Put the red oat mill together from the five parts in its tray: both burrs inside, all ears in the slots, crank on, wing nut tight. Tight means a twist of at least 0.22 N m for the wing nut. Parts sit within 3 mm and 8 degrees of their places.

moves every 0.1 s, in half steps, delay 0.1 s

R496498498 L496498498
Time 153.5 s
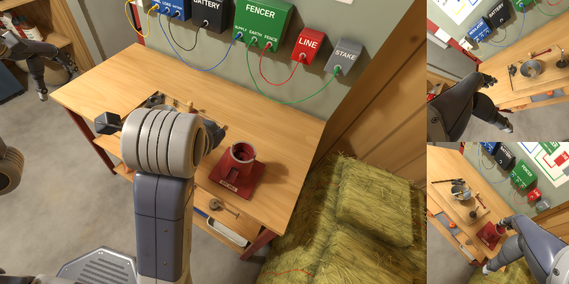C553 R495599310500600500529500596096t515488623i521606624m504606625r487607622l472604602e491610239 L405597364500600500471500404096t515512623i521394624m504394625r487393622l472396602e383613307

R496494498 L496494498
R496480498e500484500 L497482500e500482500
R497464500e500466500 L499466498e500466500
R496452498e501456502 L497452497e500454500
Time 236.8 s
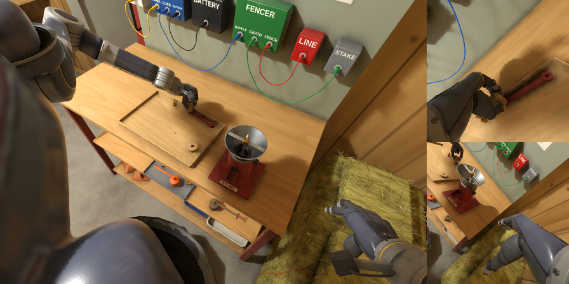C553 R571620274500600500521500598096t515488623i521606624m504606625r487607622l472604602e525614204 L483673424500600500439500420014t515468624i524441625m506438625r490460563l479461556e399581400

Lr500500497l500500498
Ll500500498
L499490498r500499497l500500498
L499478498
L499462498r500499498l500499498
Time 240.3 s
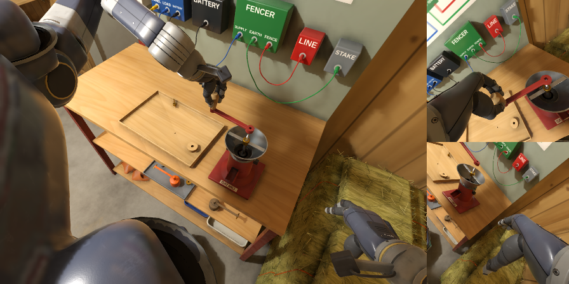C553 R571621274500600500521500598096t515488623i521606624m504606625r487607622l472604602e525614204 L507610365508600498443502418013t515468624i524442625m505438625r490457556l478458551e436552403

L496522501498504494500i497512495
L496518501
L496510498
hold
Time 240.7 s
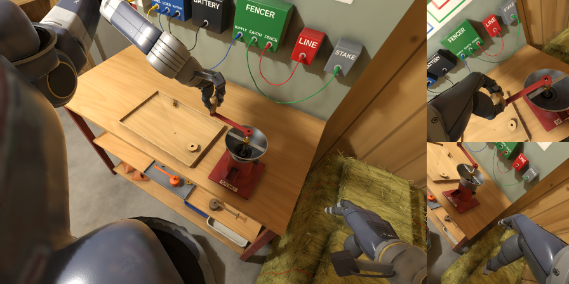C553 R571620274500600500521500598096t515488623i521606624m504606625r487607622l472604602e525614204 L506614366511599496442503419013t514468624i524442625m505438625r490457556l478458551e434555404

hold
L497498500
hold
L497498500500498500500
L499500498
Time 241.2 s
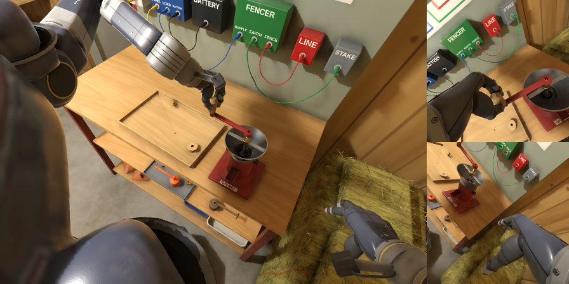C553 R571621274500600500521500598096t515488623i521606624m504606625r487607622l472604602e525614204 L506614365511599496442503419013t514468624i524442625m505438625r490457556l478458551e434556404

L499502498
L498508501
L497512500500500500500
L496514498500498500500
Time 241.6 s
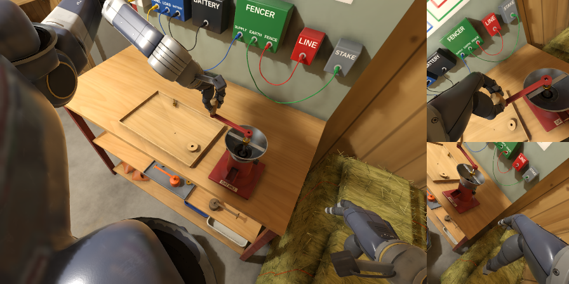C553 R571621274500600500521500598096t515488623i521606624m504606625r487607622l472604602e525614204 L507616366510599497442503418013t514468624i524442625m505438625r490457556l478458551e434556404

L492510493500494500500
L491504492500492500500
L500502503502504499500e494492499
L508502514502516499500
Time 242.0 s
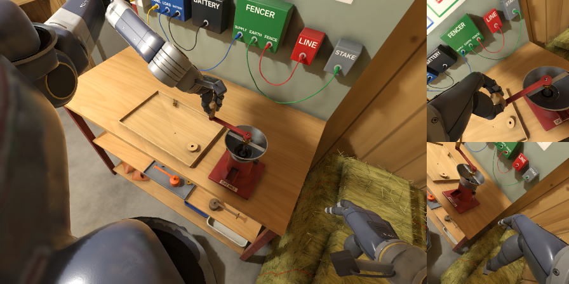C553 R571621274500600500521500598096t515488623i521606624m504606625r487607622l472604602e525614204 L506618365510599497445503417013t514468624i524442625m505438625r490457556l478458551e437558404

L502502509500508500500
L492504496498496501500
L492508491500494500500
L496508495
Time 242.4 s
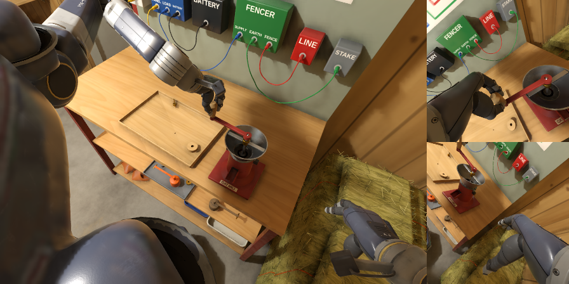C553 R571620274500600500521500598096t515488623i521606624m504606625r487607622l472604602e525614204 L506619366509599497442503419013t514468624i524442625m505438625r490457556l478458551e435557404

L497506497
L497506500
hold
hold
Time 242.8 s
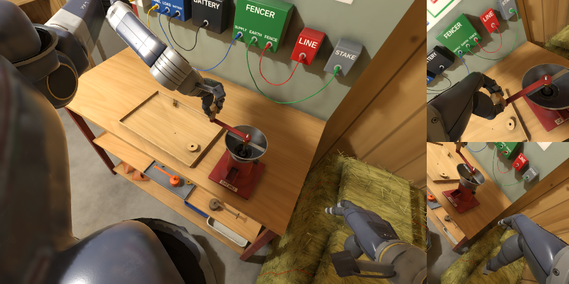C553 R571621274500600500521500598096t515488623i521606624m504606625r487607622l472604602e525614204 L506621365510599497443503418013t514468624i524442625m505438625r490457556l478458551e436558404

hold
Lt501490497i499506498m501506498
Lt501500500i500500501m500501500
Lt500501500i500498500m500499500
Lt500502500i500497500m499497500
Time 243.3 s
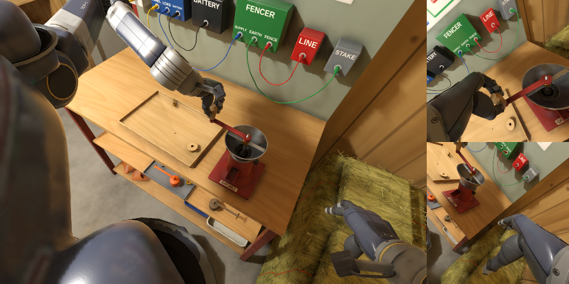C553 R571621274500600500521500598096t515488623i521606624m504606625r487607622l472604602e525614204 L506621365510599497443503418016t515470624i524441626m506437625r490457556l478458551e436559404

Lt500503499i500496499m500496499
Lt500507500i500490500m500492500r500501502l500501501
Lt500515500i500482500m501483500r501504504l501503503
Lt500512500m501482499r500501505l501502505
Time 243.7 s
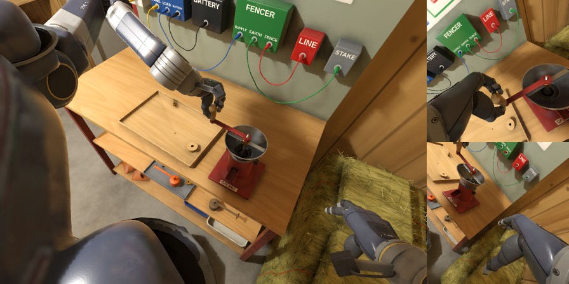C553 R571621274500600500521500598096t515488623i521606624m504606625r487607622l472604602e525614204 L506621365510599497443503418024t515474624i524436625m505432625r490457556l478458551e436559404

Lt500508500m501490499r500501503
Li499498500m500501500r500499505l500500502
L497500500l500500503
hold
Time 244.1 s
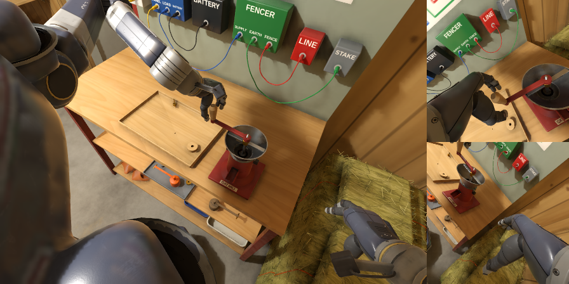C553 R571621274500600500521500598096t515488623i521606624m504606625r487607622l472604602e525614204 L506621365510599497443503418051t515486624i524421626m506417625r490459562l479461556e436559404

L497488500r500500502l500500503
L497468500
L497448500r500501501
L496432501r500501501e486464498
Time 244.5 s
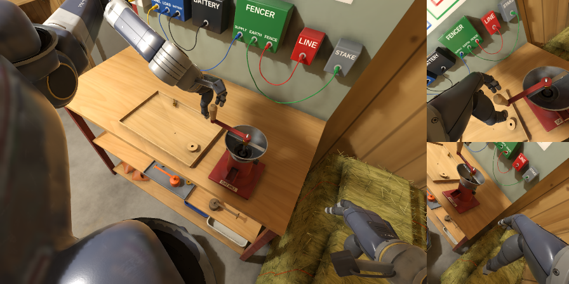C553 R571621274500600500521500598096t515488623i521606624m504606625r487607622l472604602e525614204 L506617365510599497443503418050t515486624i523421626m506420625r490459565l478461559e435557404

L489438512500506500500
L478460530501518502500e428512509
L466494548501528502500e397552509
L461532560501534502500e372558500
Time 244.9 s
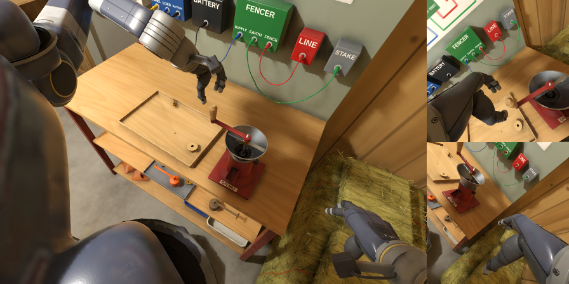C553 R571621274500600500521500598096t515488623i521606624m504606625r487607622l472604602e525614204 L504606370509600497435503424050t515486624i523421626m506420625r490460566l478461559e427554405

L457554565503536500500e362554485
L456558566503538500500e368546470
L455556565503538500500e382536459
L456556564503538500500
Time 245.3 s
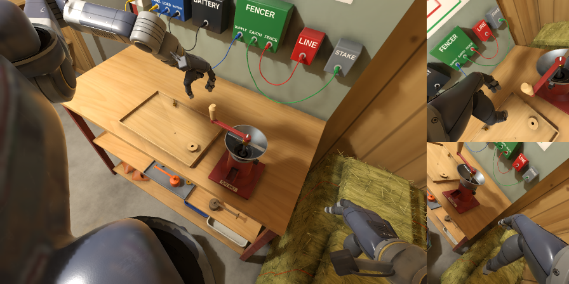C553 R571620275500600500521500598096t515488623i521606624m504606625r487607622l472604602e525614204 L495617384507600496417503444050t515486624i523421626m506420625r490460566l478461559e398565402

L458560562503538500500
L460560565503538500500
L461560567504538502500
L459560567504538502500
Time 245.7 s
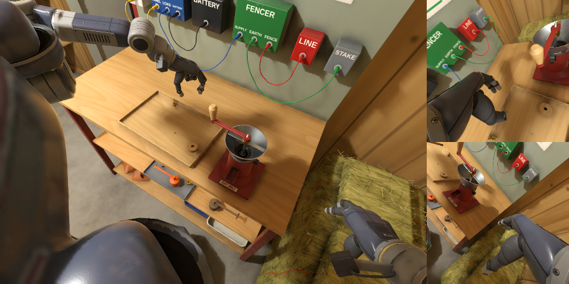C553 R571620274500600500521500598096t515488623i521606624m504606625r487607622l472604602e525614204 L486630398505600496405504470050t515486624i523421626m506420625r490460566l478461559e381570393

L457560565503538500500
L457558565503538500500
L459558564504538502500
L459560561504540502500
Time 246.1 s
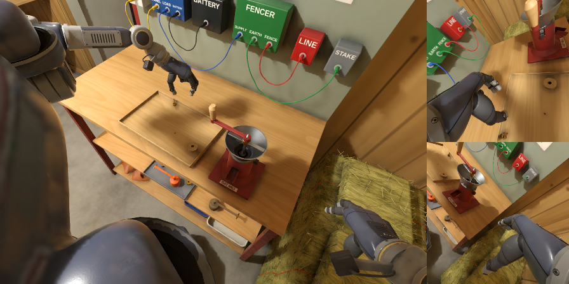C553 R571620274500600500521500598096t515488623i521606624m504606625r487607622l472604602e525614204 L477644413503600496400503497050t515486624i523421626m506420625r490460566l478461559e378580389

L459560561504540502500e532542508
L461560563504538502500e541530516
L462560561504536502500e549528520
L466560556504536502500e556526522
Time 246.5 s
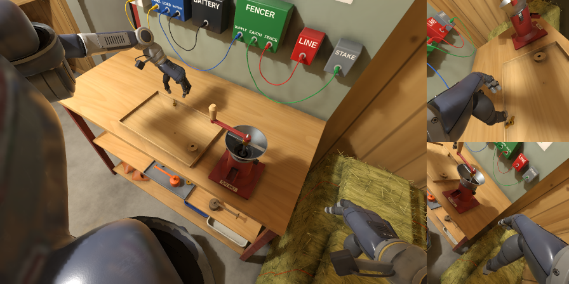C553 R571620275500600500521500598096t515488623i521606624m504606625r487607622l472604602e525614204 L468657427501600498403502526050t515486624i523421626m506420625r490460566l478461559e384590390

L471560544504530502500e555522520
L480560529504520502500e547522514
L490544516503510500500e533518506
L495520504
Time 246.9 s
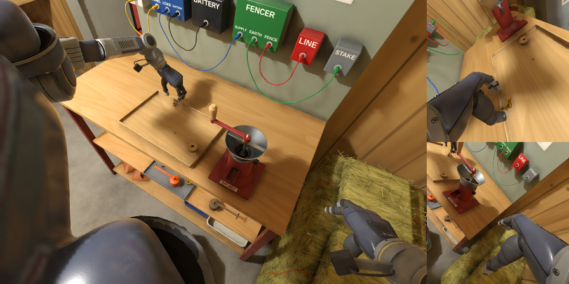C553 R571621275500600500521500598096t515488623i521606624m504606625r487607622l472604602e525614204 L464669435500600499410501543050t515486624i523421626m506420625r490460566l478461559e395596394

hold
hold
hold
L500498500
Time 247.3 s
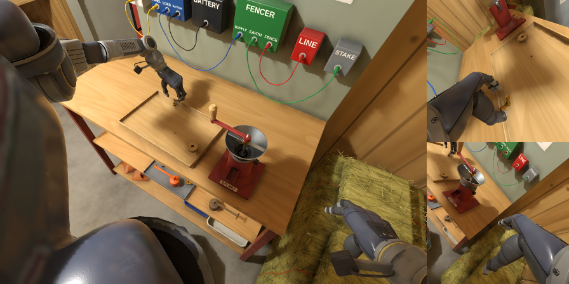C553 R571620274500600500521500598096t515488623i521606624m504606625r487607622l472604602e525614204 L463672436500600500410501544050t515486624i523421626m506420625r490460566l478461559e397597394

L500500500t500496500i500504500m500504500
L499512498t500489500i500511500m500511500
L499526496501500502500t501494500i500503500m500502500r500500499
L500532497t500499500i500503500m500502500r499500500
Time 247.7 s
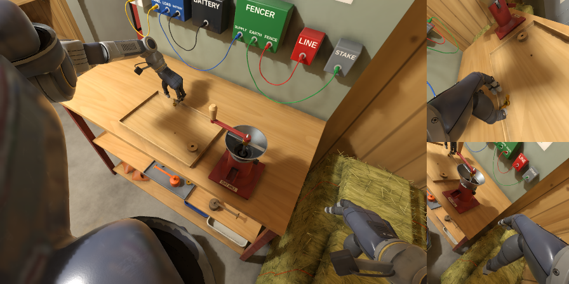C553 R571620275500600500521500598096t515488623i521606624m504606625r487607622l472604602e525614204 L463674436500600500410500544037t515480624i523428626m506427625r490460566l478461559e397597394

L500532500t500497500i500503500m500504500r499500500
L497526500t500497500m500505500r500500501
L496520498t500496500m500504500
Lt500496499i500504499m500502499r501500500
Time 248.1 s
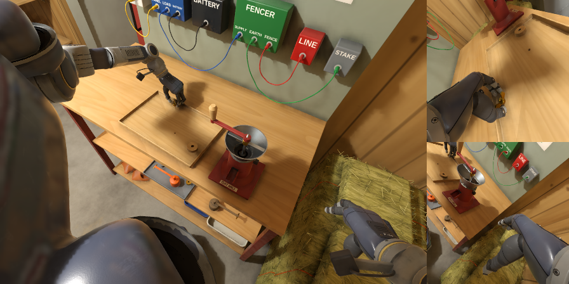C553 R571620275500600500521500598096t515488623i521606624m504606625r487607622l472604602e525614204 L463680436500600500410500544032t515477624i523430626m506430625r490460566l478461559e400601393

Lt501488497i500507498m500506498r500500497l501500498
Lt500499500i500501500m500501500r500500499l501500500
Lt500495500i500502500m500503500r500500499l500500499
Lt499505502i500496501m500497501r500500502l500500501
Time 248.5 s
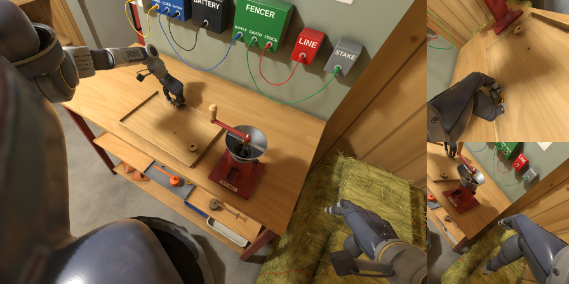C553 R571620274500600500521500598096t515488623i521606624m504606625r487607622l472604602e525614204 L463681436500600500410500544021t515471623i523435625m506434624r490460565l479461558e401601393

Lr500500501l500500501
L500498497
Lt500502500
hold
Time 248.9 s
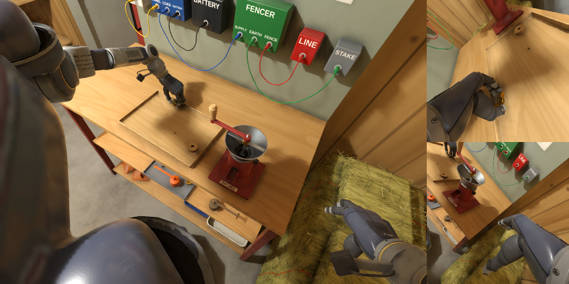C553 R571620275500600500521500598096t515488623i521606624m504606625r487607622l472604602e525614204 L463681436500600500410500544027t515474624i523432625m506432625r490460566l479461559e401601393

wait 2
Lt500496500i500504500m500503500
Lt500495500i500505500m500504500
Lt500495500i500505500m500504500
Lt500496500i500505500m500504500
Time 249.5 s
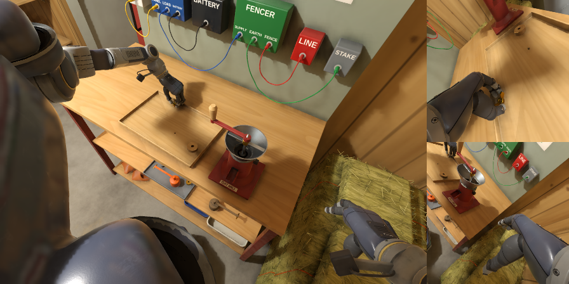C553 R571620275500600500521500598096t515488623i521606624m504606625r487607622l472604602e525614204 L463681436500600500410499544020t515471624i524436626m506435625r490460566l479461559e401601393

Lt500496500i500505500m500504500
Lt500496500i500506500m500504500
Lt500496500i500506500m500504500
Lt500501500i500501499m501504500
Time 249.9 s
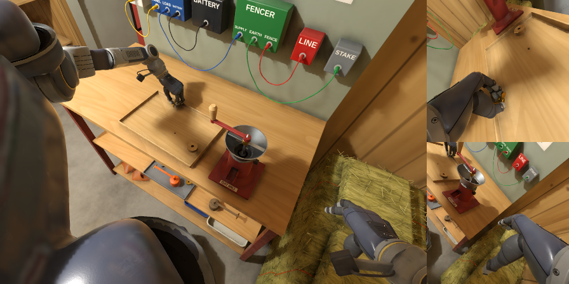C553 R571620275500600500521500598096t515488623i521606624m504606625r487607622l472604602e525614204 L463681436500600500410500544012t515467625i524441626m506439625r490460566l479461559e401601393

Li500500499m501504500
Lm500505500
Lt501495499i500502500m499500500
Lt501489497i499505499m499501498r500500498l500500499
